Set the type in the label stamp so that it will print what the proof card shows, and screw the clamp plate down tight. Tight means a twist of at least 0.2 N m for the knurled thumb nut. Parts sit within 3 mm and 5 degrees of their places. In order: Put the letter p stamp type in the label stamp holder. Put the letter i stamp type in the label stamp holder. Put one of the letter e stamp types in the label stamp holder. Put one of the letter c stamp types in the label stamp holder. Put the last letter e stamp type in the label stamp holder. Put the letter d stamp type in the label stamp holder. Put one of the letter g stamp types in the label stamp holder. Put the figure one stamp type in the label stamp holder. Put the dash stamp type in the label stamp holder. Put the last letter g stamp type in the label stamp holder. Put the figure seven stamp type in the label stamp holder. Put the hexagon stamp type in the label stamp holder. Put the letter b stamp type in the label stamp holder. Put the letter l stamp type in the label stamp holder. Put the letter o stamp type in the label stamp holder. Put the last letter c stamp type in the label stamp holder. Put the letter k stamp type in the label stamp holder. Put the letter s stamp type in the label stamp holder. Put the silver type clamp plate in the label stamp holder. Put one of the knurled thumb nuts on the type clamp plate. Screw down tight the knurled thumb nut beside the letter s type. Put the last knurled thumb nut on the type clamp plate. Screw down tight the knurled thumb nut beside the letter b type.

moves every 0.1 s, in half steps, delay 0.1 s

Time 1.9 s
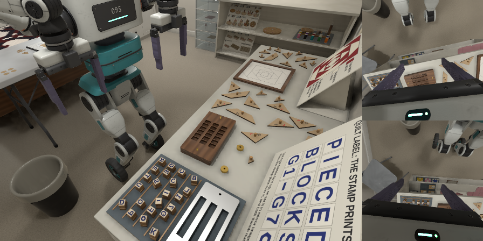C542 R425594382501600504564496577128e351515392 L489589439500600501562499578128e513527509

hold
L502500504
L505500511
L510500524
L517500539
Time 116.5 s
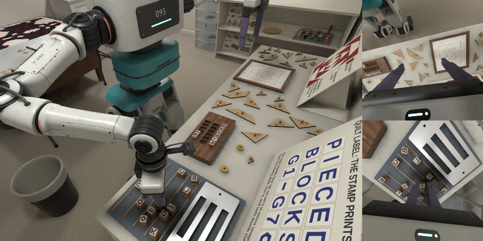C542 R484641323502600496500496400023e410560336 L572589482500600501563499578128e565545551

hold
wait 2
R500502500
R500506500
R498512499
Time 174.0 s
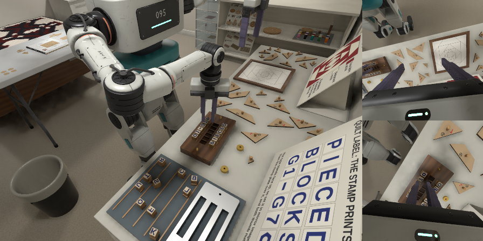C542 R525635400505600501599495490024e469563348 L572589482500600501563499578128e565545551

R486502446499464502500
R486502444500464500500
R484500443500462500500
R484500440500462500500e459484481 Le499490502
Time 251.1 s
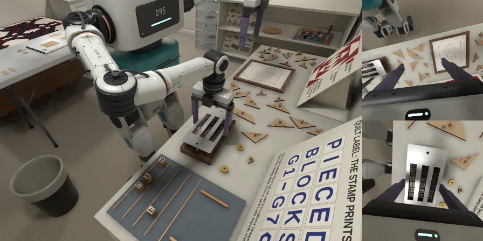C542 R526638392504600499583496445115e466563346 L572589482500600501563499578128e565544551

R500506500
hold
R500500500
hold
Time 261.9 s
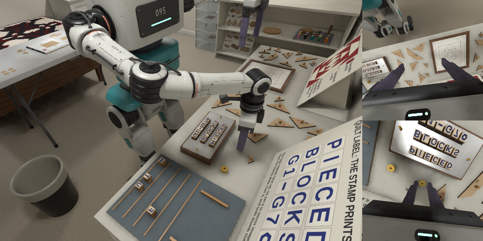C542 R553647380499600505534496594033e481564359 L572589482500600501563499578128e565544551

R502514501
R500506500
hold
hold
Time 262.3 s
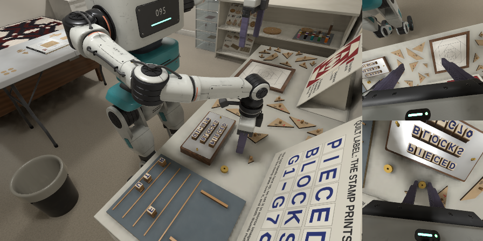C542 R553650380499600505534496594033e481566360 L572589482500600501563499578128e565544551

hold
R500502497
R501502496500498500482
hold
R500500500
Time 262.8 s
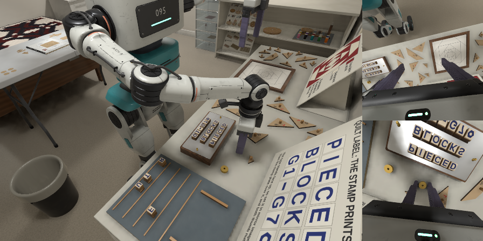C542 R553651379499600505534496594033e481566360 L572589482500600501563499578128e565544551

hold
hold
hold
hold
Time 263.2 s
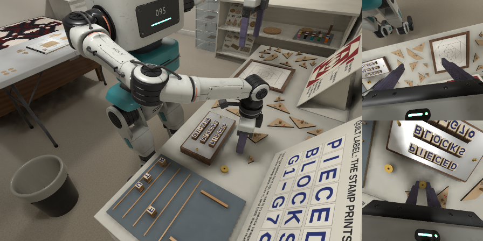C542 R553651379499600505534496594024e481566360 L572589482500600501563499578128e565544551

hold
R500490500
R500480500
R499466502
R497458500
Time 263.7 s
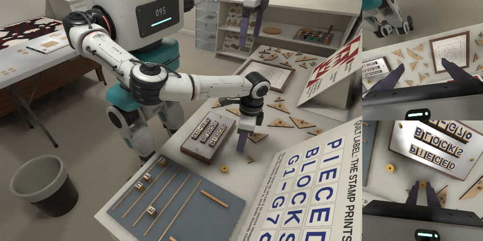C542 R552648379499600505534496594024e481565359 L572589482500600501563499578128e565544551

R499452502
R499452502
R498462506500496500500
R496476509500490500500
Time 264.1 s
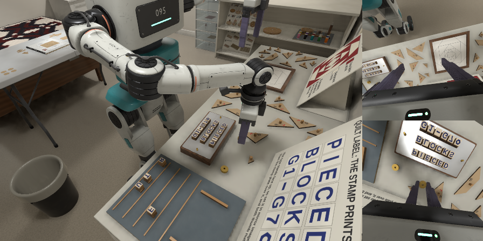C542 R552637379500600504533496594024e480560357 L572589482500600501563499578128e565544551

R493488517500484500500
R489496526500478500500
R486500537500470500500
R485500543500466500500
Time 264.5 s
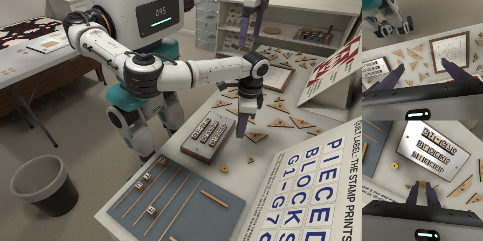C542 R550635385499600504516496599024e480558357 L572589482500600501563499578128e565544551

R484500547502466501500
R483502549502466501500
R481502552500466500500
R481500552500466500500
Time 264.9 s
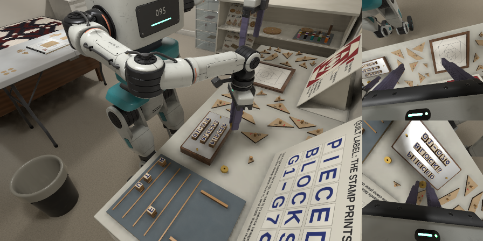C542 R546635395498600504492496600024e481558357 L572589482500600501563499578128e565544551

R479498551502464501500
R480498549502464501500
R481500548500466500500
R483500545500466500500
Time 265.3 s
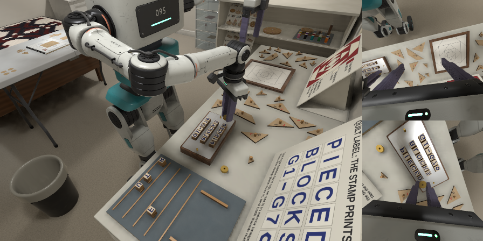C542 R541635406497600504465496594024e482558359 L572589482500600501563499578128e565544551

R488500538500470500500
R490500532500476500500
R491502523500482500500
R494506515500488500500
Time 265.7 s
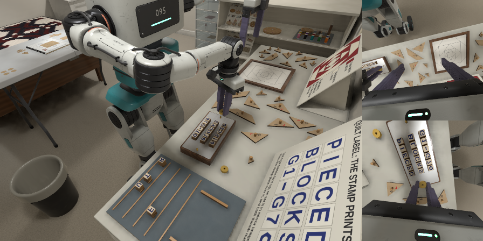C542 R538635414496600502446496584024e484558361 L572589482500600501563499578128e565544551

R497510508502494501500
R499514502
R501516498500500500500
R501514498
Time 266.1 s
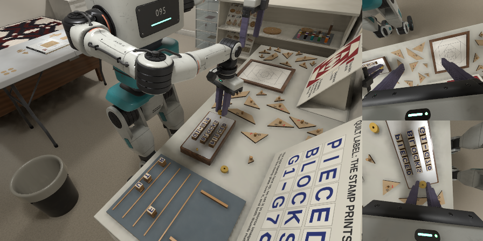C542 R537638415496600503443495582024e485559362 L572589482500600501563499578128e565544551

R500510500
R500508500
hold
hold
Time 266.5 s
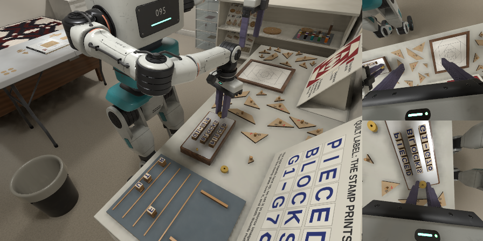C542 R538640415496600503443496582024e485560362 L572589482500600501563499578128e565544551

hold
R499502502
hold
R500504500
R500506500
R500506500
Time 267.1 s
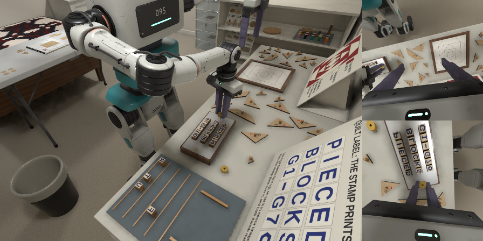C542 R537640415496600503443496582024e485561363 L572589482500600501563499578128e565544551

R500504500
hold
hold
hold
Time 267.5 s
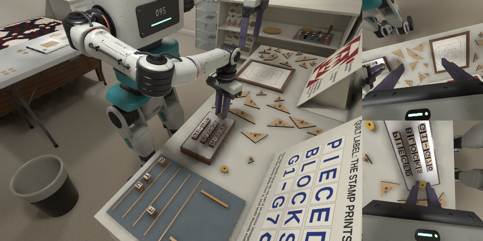C542 R537641415496600502443496582024e485561363 L572589482500600501563499578128e565544551

R500500500
R500502500
R500504500
R500504500
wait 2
R500502500500520500500
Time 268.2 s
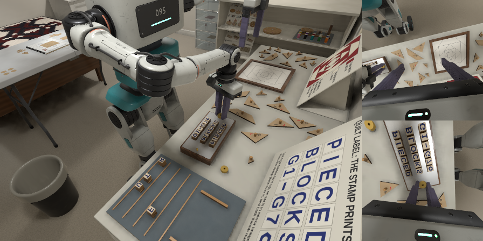C542 R537642415496600502443496582024e485561363 L572589482500600501563499578128e565544551

R501502498500546500500
R501502498500572500500
R501502498500590500500
R501502498500598500500
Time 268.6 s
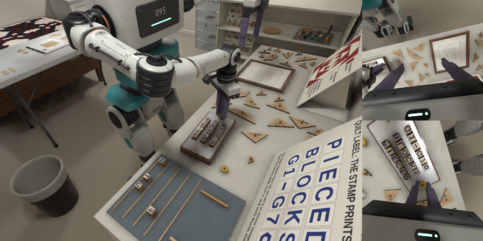C542 R538642415497600504472496596024e485562363 L572589482500600501563499578128e565544551

R501502498500600500500
R501502498500600500500
R501502498500600500500
R500502497500600500500
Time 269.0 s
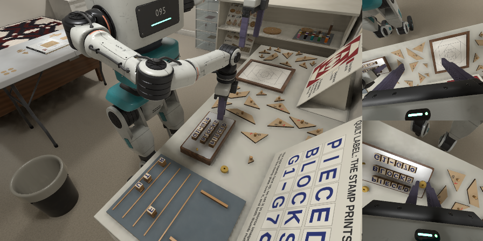C542 R539642415500600505546496589024e484564363 L572589482500600501563499578128e565544551

R498502499500600500500
R498502499500600500500
R498502499500598500500
R498502499500598500500
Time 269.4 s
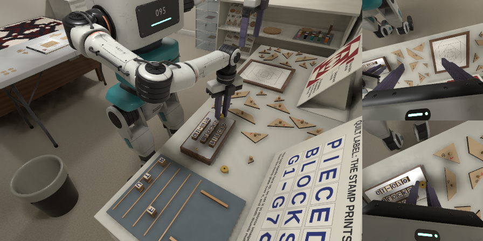C542 R540642414503600503595496532024e484566362 L572589482500600501563499578128e565544551

R498502499500600500500
R500502500500600500500
R500502500500600500500
R500502500500600500500
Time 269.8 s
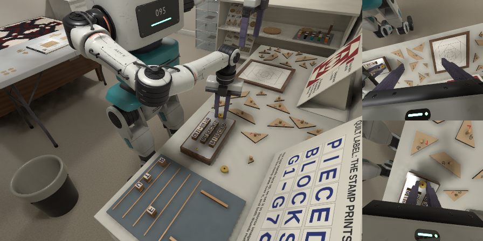C542 R539642413504600500586496449024e483570363 L572589482500600501563499578128e565544551

R499502502500600500500
R500502503500598500500
R500502503500598500500
R502502501500600500500
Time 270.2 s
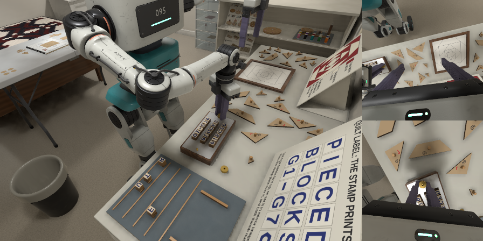C542 R539642412503600497536496407024e482572363 L572589482500600501563499578128e565544551

R502502501500600500500
R502502501500600500500e496526509
R502502501500600500500
R502502501500598500500
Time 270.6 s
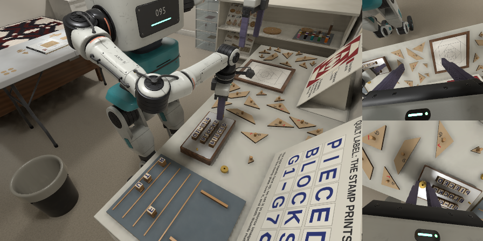C542 R537642413500600496460496408024e482576364 L572589482500600501563499578128e565544551

R502502501500598500500
R502500501500600500500
R502500501500600500500
R503500500500600500500
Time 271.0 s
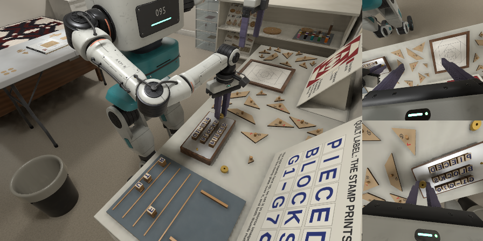C542 R537642414497600497408496461024e481581366 L572589482500600501563499578128e565544551

R503502500500596500500
R503500500500578500500
R502500501500556500500
R502500501500528500500
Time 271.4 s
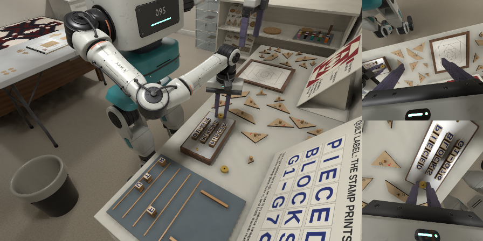C542 R537642415495600500406496535024e480586369 L572589482500600501563499578128e565544551

R502500501500508500500
hold
hold
R500500500500500500514
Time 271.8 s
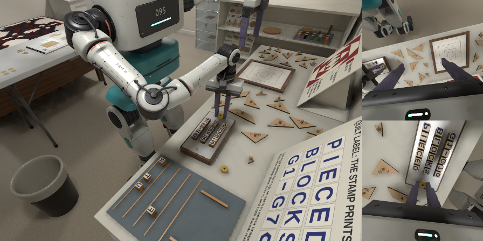C542 R537642415495600500409496542024e480586369 L572589482500600501563499578128e565544551

R500500500500500500509
hold
hold
hold
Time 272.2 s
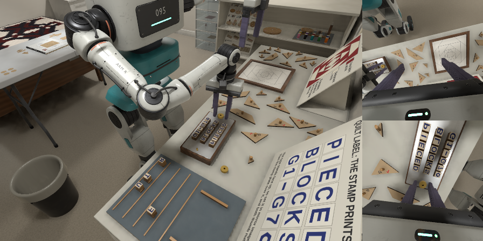C542 R537642415495600500410496542038e480586369 L572589482500600501563499578128e565544551

hold
R500502500500490500500
R498502499500476500500
R500502497500452500500
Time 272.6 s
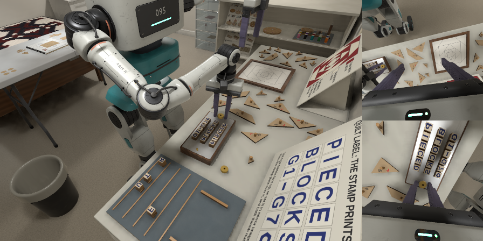C542 R537642415495600500407496537033e480586369 L572589482500600501563499578128e565544551

R500500500500422500500
R500500500500406500500
R500500500500400500500
R500500500500400500500
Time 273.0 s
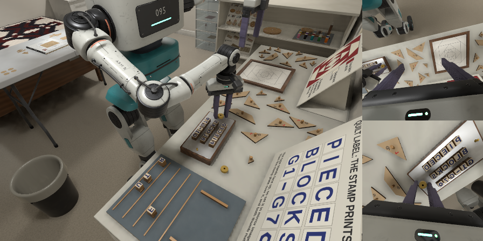C542 R537642414497600497405496468033e481581366 L572589482500600501563499578128e565544551

R500500500500400500500
R498500499500400500500
R500498497500400500500
R500500500502400501500
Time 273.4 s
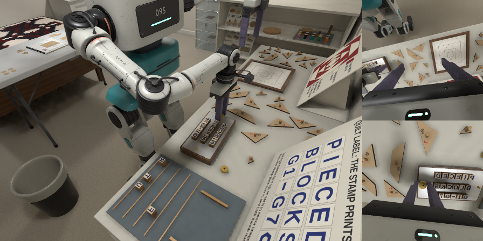C542 R538642412500600495455495411033e482576365 L572589482500600501563499578128e565544551

R500500500502400501500
R500500500500400500500
R500500500500400500500
R502500501501398498500
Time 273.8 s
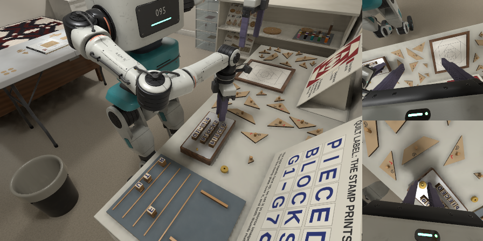C542 R539643412502600496521496402033e483573364 L572589482500600501563499578128e565544551

R500500500500398500500
R500500500500400500500
R500500500500400500500
R500500500502400501500e500494500
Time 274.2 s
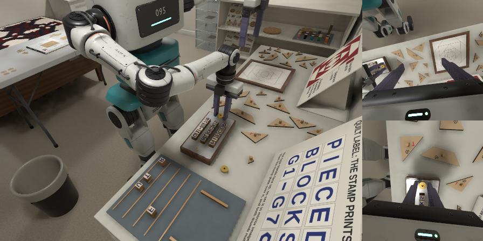C542 R540642413505600499584495445033e483569363 L572589482500600501563499578128e565544551

R500500500500400500500
R500500500500400500500
R500500500500400500500
R502500501500400500500
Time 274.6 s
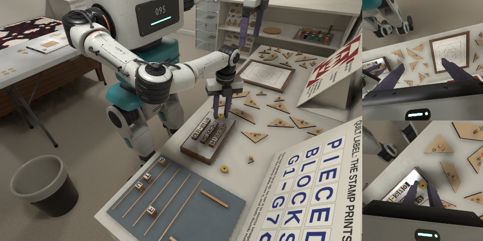C542 R540642414504600503598496519033e484567363 L572589482500600501563499578128e564543551

R500500500500400500500
R501500498500400500500
R500500500500398500500
R499500502500398500500
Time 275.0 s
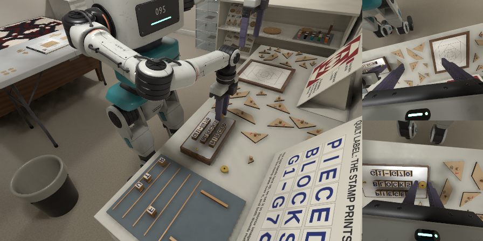C542 R539643415501600505556496583033e484564363 L572589482500600501563499578128e564543551

R500500500500400500500
R501500498500400500500
R500500500500400500500
R500500500500414500500
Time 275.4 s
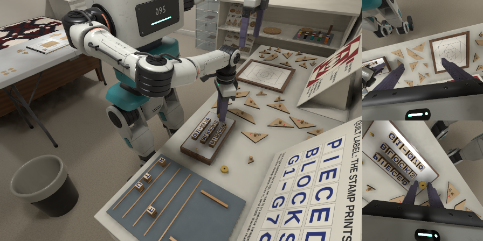C542 R538643415497600504482495598033e485561362 L572589482500600501563499578128e564543551

R500498500498440499500
R500498500498468499500
R500500500500488500500
hold
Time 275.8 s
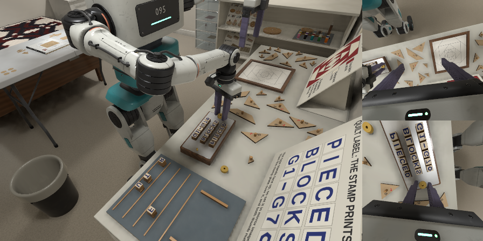C542 R537642415497600502445496584033e485560363 L572589482500600501563499578128e564543551

hold
R500500500500500500483
hold
hold
hold
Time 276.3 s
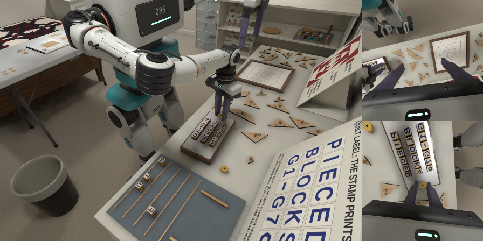C542 R537642415496600503445496583025e485560363 L572589482500600501563499578128e564543551

hold
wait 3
R500500500500522500500
R498500499500546500500
R498500499500570500500
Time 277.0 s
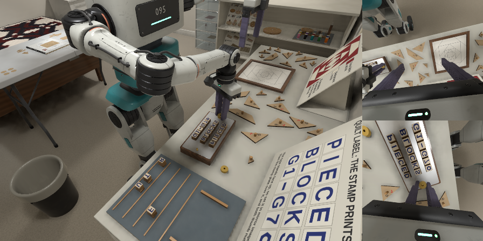C542 R538642415497600503455496589025e485560363 L572589482500600501563499578128e564543551

R497500500500590500500
R500500500499598502500
R500500500500600503500
R500500500500600500500
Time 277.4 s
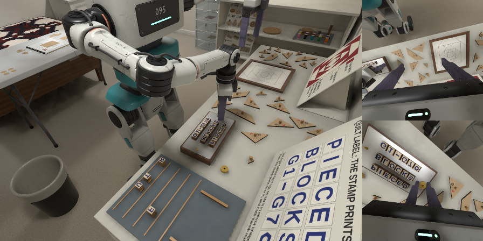C542 R539642415499600504531496595025e485562363 L572589482500600501563499578128e564543551

R500500500501598498500
R500500500501598498500e494518498
R500500500500600500500
R500498500500600500500
